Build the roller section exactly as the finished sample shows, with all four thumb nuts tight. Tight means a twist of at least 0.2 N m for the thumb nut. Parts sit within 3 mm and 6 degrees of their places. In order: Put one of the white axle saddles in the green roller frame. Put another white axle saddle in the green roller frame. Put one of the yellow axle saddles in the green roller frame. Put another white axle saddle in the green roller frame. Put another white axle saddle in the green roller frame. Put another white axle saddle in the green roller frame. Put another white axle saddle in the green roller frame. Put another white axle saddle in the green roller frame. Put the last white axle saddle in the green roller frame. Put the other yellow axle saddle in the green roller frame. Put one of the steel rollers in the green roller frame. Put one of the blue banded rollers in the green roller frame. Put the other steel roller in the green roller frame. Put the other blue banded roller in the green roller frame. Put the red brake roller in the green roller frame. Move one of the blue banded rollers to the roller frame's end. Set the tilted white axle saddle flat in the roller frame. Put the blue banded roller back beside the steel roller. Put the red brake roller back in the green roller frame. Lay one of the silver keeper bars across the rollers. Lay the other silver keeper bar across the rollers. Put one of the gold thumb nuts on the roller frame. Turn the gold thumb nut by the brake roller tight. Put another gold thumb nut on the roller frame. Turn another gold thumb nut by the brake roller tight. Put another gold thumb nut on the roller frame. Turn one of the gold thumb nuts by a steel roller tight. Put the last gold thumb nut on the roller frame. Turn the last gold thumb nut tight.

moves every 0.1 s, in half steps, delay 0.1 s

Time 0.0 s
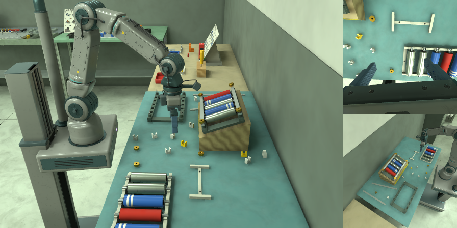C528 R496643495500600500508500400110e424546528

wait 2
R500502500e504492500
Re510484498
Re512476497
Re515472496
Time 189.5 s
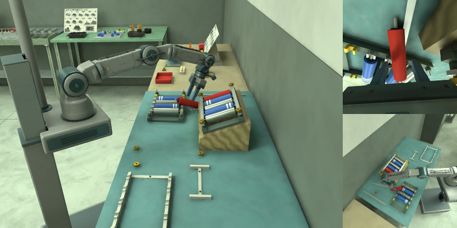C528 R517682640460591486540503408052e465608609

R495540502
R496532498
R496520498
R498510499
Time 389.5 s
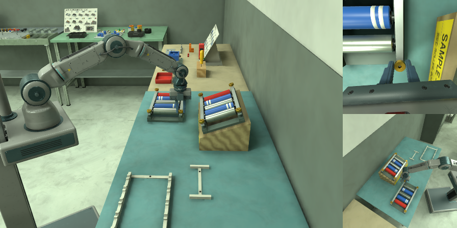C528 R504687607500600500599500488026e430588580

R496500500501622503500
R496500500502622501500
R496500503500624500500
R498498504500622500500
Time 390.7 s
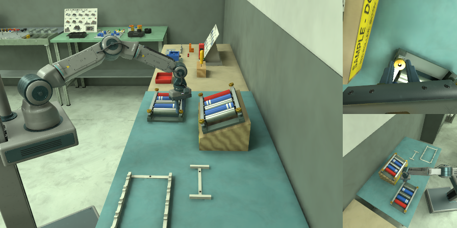C528 R503687608500600500405500468025e423594595

R500500496500624500500
R497500496500622500500e490518520
R496500498500622500500
R498500499500620500500
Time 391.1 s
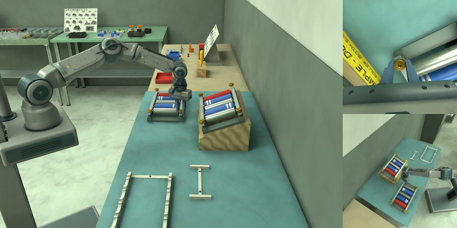C528 R504687608500600500416500554026e422598599

R498500499500604500500
R499502502500584500500
R499502502500566500500
R497502501500552500500
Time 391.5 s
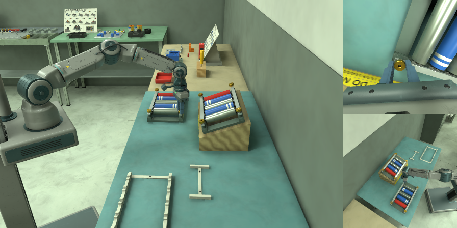C528 R504687607500600500472500596025e421600601

R497502501500530500500
hold
hold
R499502502500498500514
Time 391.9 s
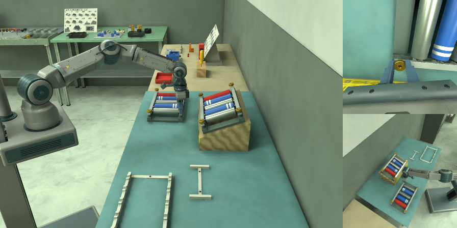C528 R504687607500600500490500599024e420601602

R499502502500498500511
R500500500500500500500
hold
R501498498500492500500
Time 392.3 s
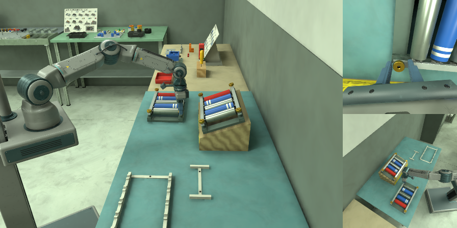C528 R504687608500600500489500599035e420601602

R501500498500450500500e504500497
R500500500500406500500
R500500500500384500500
R501498498500378500500
